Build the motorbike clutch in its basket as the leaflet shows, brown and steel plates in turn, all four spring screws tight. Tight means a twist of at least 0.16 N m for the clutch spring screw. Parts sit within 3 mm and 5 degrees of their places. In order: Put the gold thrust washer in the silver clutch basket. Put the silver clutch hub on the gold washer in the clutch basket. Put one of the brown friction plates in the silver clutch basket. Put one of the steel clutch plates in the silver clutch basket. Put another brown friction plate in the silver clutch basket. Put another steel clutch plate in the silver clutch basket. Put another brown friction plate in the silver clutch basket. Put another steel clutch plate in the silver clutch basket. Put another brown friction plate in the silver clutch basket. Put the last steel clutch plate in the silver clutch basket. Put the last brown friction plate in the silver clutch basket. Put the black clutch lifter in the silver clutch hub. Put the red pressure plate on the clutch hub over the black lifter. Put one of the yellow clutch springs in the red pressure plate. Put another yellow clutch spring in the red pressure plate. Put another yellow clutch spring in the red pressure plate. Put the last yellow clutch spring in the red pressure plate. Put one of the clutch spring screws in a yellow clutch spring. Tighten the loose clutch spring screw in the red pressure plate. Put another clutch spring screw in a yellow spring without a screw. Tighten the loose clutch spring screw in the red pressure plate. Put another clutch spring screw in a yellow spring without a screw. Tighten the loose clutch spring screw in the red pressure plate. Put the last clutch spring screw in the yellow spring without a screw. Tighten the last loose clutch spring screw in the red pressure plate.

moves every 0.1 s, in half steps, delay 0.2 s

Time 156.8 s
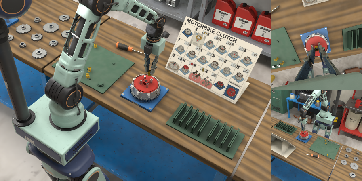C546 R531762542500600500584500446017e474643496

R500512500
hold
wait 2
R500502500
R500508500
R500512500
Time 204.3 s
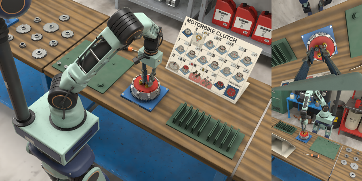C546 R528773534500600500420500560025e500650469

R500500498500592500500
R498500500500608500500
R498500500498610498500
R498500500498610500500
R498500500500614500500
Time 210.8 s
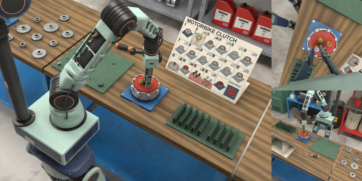C546 R528773534500600500479500598025e495648474

R500500500502436500500
R500500500500478500500
hold
hold
R500500500500504500476
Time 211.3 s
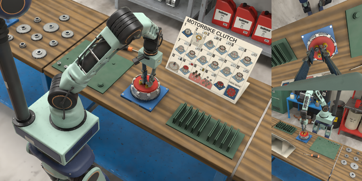C546 R528773534500600500420500560025e500650469

R500500500500516500500
R500500500500554500500
R498500500500592500500
R498500500500608500500
R498500500500612500500
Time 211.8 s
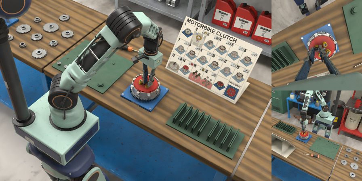C546 R528773534500600500440500580019e497649472

R498500500500610500500
R498500500498612500500
R498500500498610500500
R500500500500614500500
R500500500500612500500
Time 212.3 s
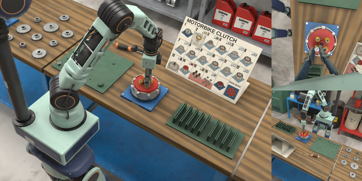C546 R528773534500600500530500595018e491646478

R500500500498610500500
R500500500498612500500
R500500500500612500500
R500500500500610500500
R500500500500610500500
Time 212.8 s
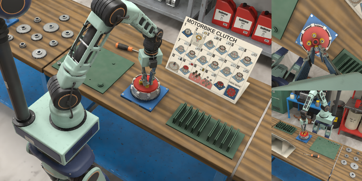C546 R528773534500600500598500519018e486644484

R500500500498612500500
R500500500498612500500e487500517
R500500500500612498500
R500500500500612498500
R500500500500612500500
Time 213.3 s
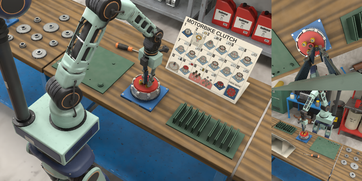C546 R528773534500600500556500417018e480643490

R502500500500612500500
R500500500498612500500
R500500500498612500500
R500500500500612498500
R500500498500612498500
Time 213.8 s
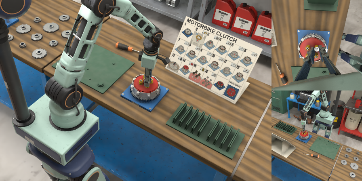C546 R528773534499600500455500411018e475644496

R502500500500612500500
R502500500498614500500
R500500498498610500500
R500500498500610498500e485502517
R500500498500610498500
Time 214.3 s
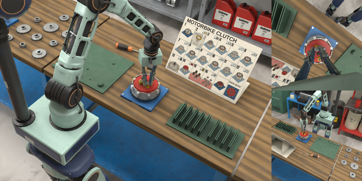C546 R528773534500600500401500487018e471645501

R502500498500604500500
R500500500498564500500
hold
R500500498500502500500
hold
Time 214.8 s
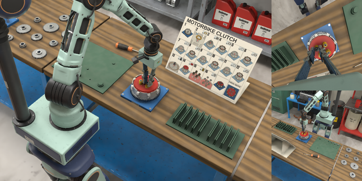C546 R528773534500600500429500570018e467646506

R500500498500500500514
R500500500500496500506
R500500500500486500500
R500500500500448500500
R500500500500408500500
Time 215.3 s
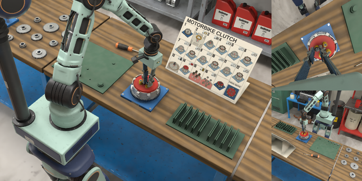C546 R528773534500600500429500570025e467646506

R500500500500392500500
R500500500500388500500
R500498500500388500500
R500498500500388500500
R500500500500388500500
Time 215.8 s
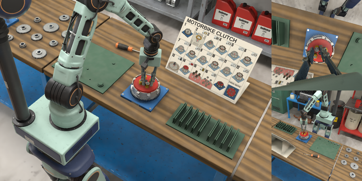C546 R528773534500600500400500498025e471645501

R500502500500386502500
R500500500500388502500
R500500500500388500500
R500500500500390500500
R500500500500390502500
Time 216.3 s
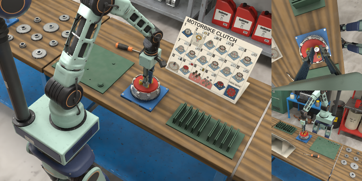C546 R528773534500600500454500411025e476644495

R500500500500390502500
R500500500500388500500
R500500500500386500500
R500500500500386500500
R500500500500390502500
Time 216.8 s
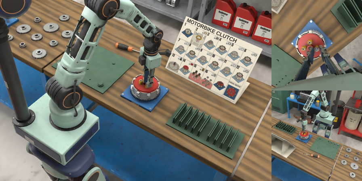C546 R528773534500600500554500416025e480643490

R498500500500390502500
R500500500500390500500
R500500500500388500500e521506474
R500500500500388500500
R500500500502388502500
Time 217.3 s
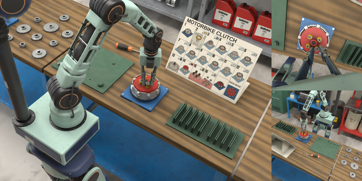C546 R528773534500600500600500508025e485644485

R498500500500388502500
R500500500500388500500
R500502502500388500500
R500502500500388500500
R500500500502390500500
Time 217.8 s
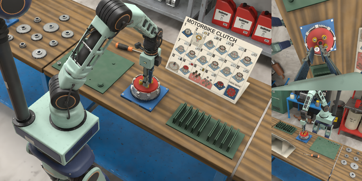C546 R528773534500600500542500591025e491646478

R500500500502390502500
R500500500500390502500
R500500500500396500500
R500500500500436500500
R500500500500478500500
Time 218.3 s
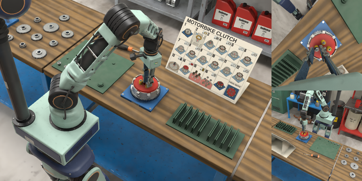C546 R528773534500600500441500580025e498649471

hold
hold
R500500500500506500476
R500500500500516500500
R500500500500554500500
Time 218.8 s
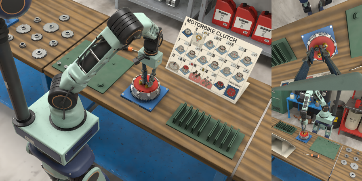C546 R528773534500600500420500560024e500650470

R498500500500594500500
R498500500500610500500
R498500500500614500500
R498500500498616500500
R498500500498616500500
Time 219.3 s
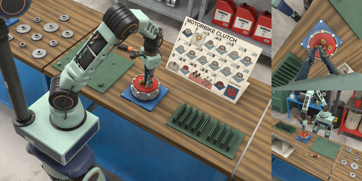C546 R528773534500600500468500595018e496648474

R498500500500616500500
R500500500500614500500
R500500500498612500500
R500500500498612500500
R500500500498614500500
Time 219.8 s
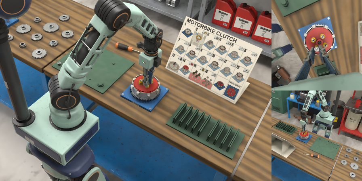C546 R528773534500600501577500564018e487645482

R500500500498614500500
R500500500500612500500e487498517
R500500500500612500500
R500500500500614500500
R500500500500614500500
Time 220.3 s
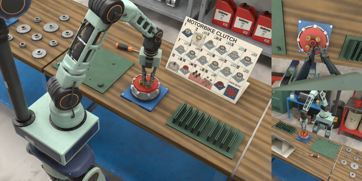C546 R528773534500600500596500472018e483644486

R500500500500616500500
R500500500500616500500
R500500500498612500500
R500500500498612500500
R502500500500612498500
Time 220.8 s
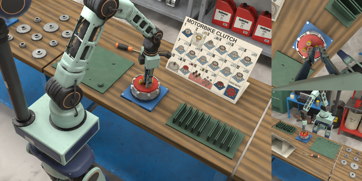C546 R528773534500600500519500402018e479644492

R500500500500612498500
R502500500500614500500
R502500500500614500500
R500500500498614498500
R500500500498610498500e485504519
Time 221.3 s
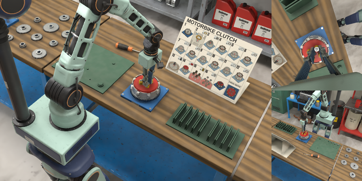C546 R528773534500600500423500436018e474644498

R500500498500602500500
R502500498500586500500
R500500500500570500500
R500500502500558498500
R502500500500542498500
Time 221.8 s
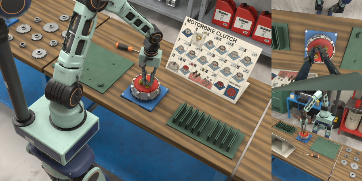C546 R528774534499600500404499528019e470645503

R502500498500530500500
R500500498500522500500
R500500498500516500500
R500500500500514500500
R502500500498512500500
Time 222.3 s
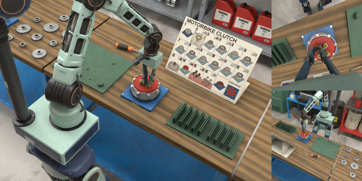C546 R528774534500600500421500561019e468646505

R502500500498508500500
R502500500500508500500
R502500500502508500500
R500500500500508498500
hold
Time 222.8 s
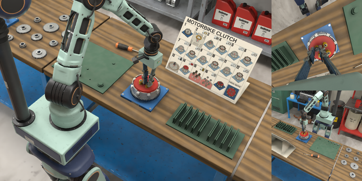C546 R528774534499600500427500568018e467646506

hold
R502500498500502500515
R502500498500502500508
hold
hold
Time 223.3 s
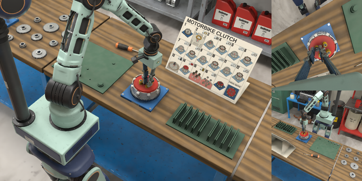C546 R528774534500600500429500571022e467646506

R498500502
hold
hold
hold
R489472504500494500500
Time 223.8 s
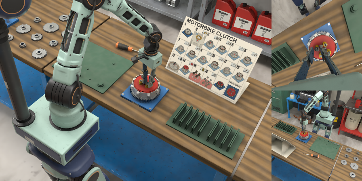C546 R528774534500600500430500571027e467646506

R474450511500482500500
R443464521500454500500
R415494532500424500500
R401510539498408502500
R401512539498402502500
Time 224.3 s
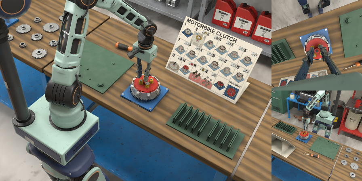C546 R516767538501600500410500543027e460641499

R405512538500400502500
R401512539500398502500
R401512537500400502500
R401512537500402502500
R403512539500402502500
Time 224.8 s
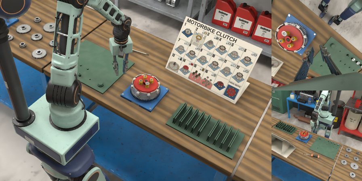C546 R489770549500600500413500451027e454639497

R405512538500402502500
R401512539500400502500
R401512539500400502500
R401512539500398502500
R403512539500400502500
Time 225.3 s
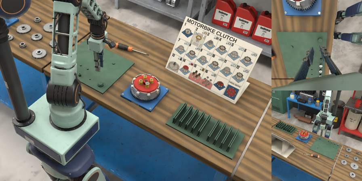C546 R462774560500600499489499401027e450640501

R405512538500402502500
R403514539500402502500
R411524533500416502500
R424534529500432502500
R454540517502460502500
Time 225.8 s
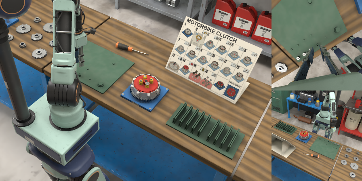C546 R436778570501600499572499430027e446645510

R485538507502486502500
R498528500
R500514500
R500506498500500500500
hold
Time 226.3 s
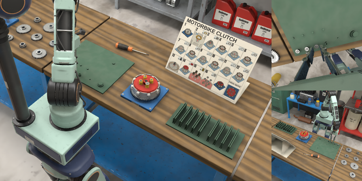C546 R430786572500600500584500445027e444650517

hold
hold
R500510502500500500504
R501522504
R501530504
R500528502
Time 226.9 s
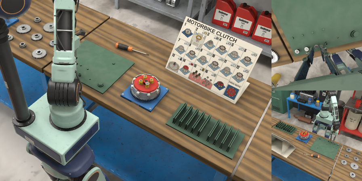C546 R430787572500600500584500445027e444650517

R500516500
hold
hold
R500500500500500500470
hold
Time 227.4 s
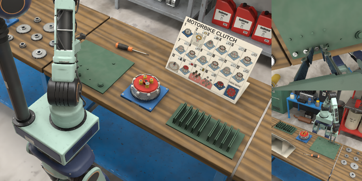C546 R430793573500600500584500445031e444653521

hold
hold
hold
hold
hold
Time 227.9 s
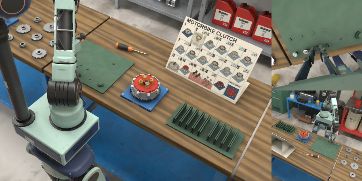C546 R430793573500600500584500445019e444653521

hold
R500468500
R504436499500494502500
R521422490500474502500
R539426482500450500500
R564448474500426500500
R583470466500410500500
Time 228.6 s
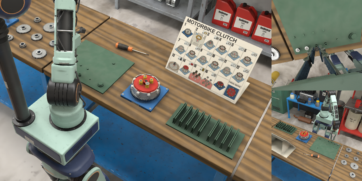C546 R432781572500600501588501453019e446647513

R595484462498402500500
R595486462498400498500
R593486462500400498500
R593486462500402498500
R592486460500402500500
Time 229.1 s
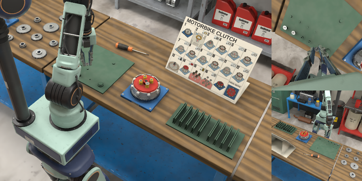C546 R454772563499600501594500534019e460641500

R594486460500400500500e546496455
R595486462500400498500
R597486461500400498500
R595486462500402498500
R597486461500400500500
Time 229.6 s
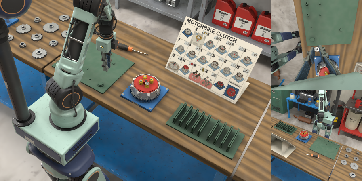C546 R482768551500600501519500598019e474639485

R595486462500400500500
R595488462500402498500
R593492462500412498500
R581500464500430500500e551522460
R553518478500458500500e553526470
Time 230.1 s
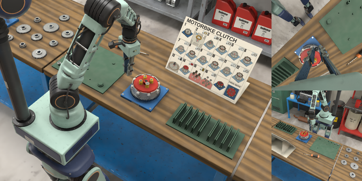C546 R509764540500600500433500574019e485642474

R523530492500482498500e546526485
R504526499500494498500e529518494
R500512500e515510495
hold
R500502500
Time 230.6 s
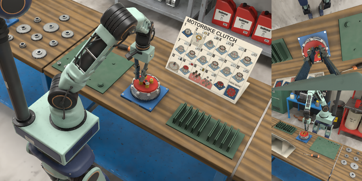C546 R518769536500600500415500553019e495647469

hold
hold
hold
R503500504
R503500507
R504500509
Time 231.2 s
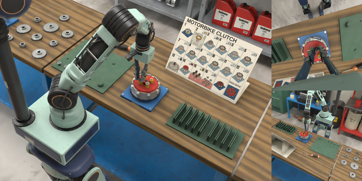C546 R518769536500600500415500553019e496648469

R506502509
R506504509
R503506507
R501508504
R500510500
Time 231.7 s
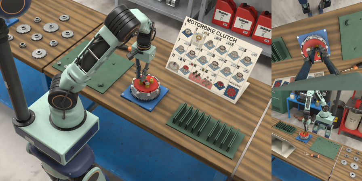C546 R520770538500600500415500553019e498649470

R500510500
R500510500
hold
hold
R500504502500548500500
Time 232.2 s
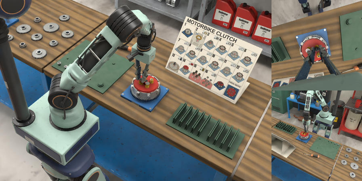C546 R520772539500600500415500553019e499650471

R500504502500596500500
R500504502500612498500
R500504502500614498500
R502504500500614500500
R502504500498612500500
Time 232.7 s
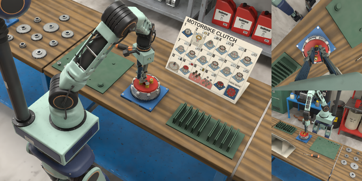C546 R520772539500600501467499594019e493646476

R502504500498614500500
R502504500498614500500
R502504500500616500500
R502504500500614500500
R502504500498616500500
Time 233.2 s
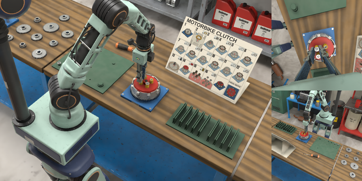C546 R520772539500600501558500581019e487644482

R502504500498614500500
R502504500500614500500
R502504498500614500500
R502504500498614500500
R502504500498614500500
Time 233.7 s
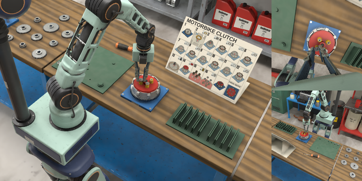C546 R520772539500600501597500477019e480643488

R500504498500616500500e488500514
R500504498500614500500
R500504500500612500500
R500504500500614500500
R500504500500614500500
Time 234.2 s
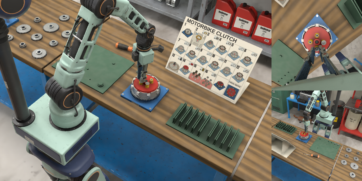C546 R520772539500600501537501407019e477642491

R500504500500616500500
R500504500500614500500
R500504500500614500500
R502504500500612500500
R502504500500612500500
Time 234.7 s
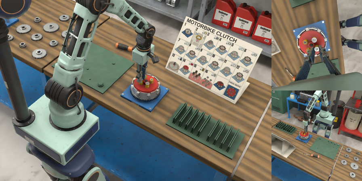C546 R520772539500600501436501423019e471642496

R502504500500614500500
R502504500500614500500
R502504500498614500500
R502504502498606500500e485508519
R502504500500566500500
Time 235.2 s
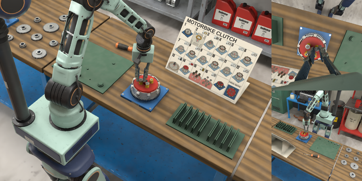C546 R520772539500600501402500519019e466643502

R502504500500524500500
hold
hold
R500500500
hold
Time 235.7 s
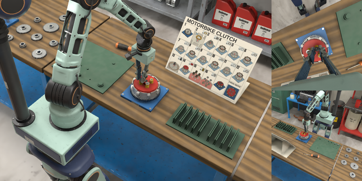C546 R519772539499600500424499565019e464644504

hold
hold
R502502500500496500515
R504504499500484500506
R504504499500448500500
R500502500500410500500
